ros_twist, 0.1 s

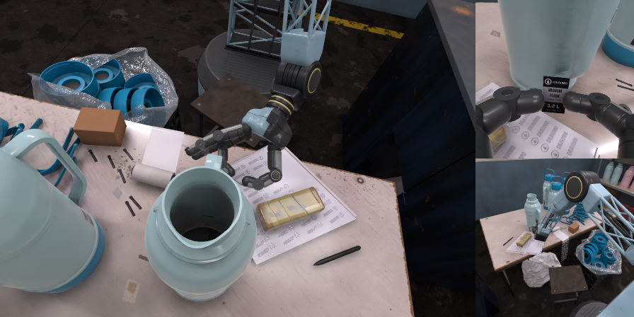R 976 43 728, 86 -31 -40, -31 -95 7, 18, tips 0 -23 157, 30 112 166, 0 19 159, -30 113 166. Camera 1231 34 1237, -52 0 -85, -19 97 12

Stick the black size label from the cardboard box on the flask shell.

twist: {linear: {x: 0.048, y: 0.040, z: -0.048}, angular: {x: -0.26, y: -0.60, z: -0.16}}
gripper: {position: 0.015}
thumb: {thumb_x: 0.000, thumb_y: 0.000, thumb_z: 0.000}
index: {index_x: 0.000, index_y: 0.000, index_z: 0.000}
middle: {middle_x: 0.000, middle_y: 0.000, middle_z: 0.000}
ring: {ring_x: 0.000, ring_y: 0.000, ring_z: 0.000}
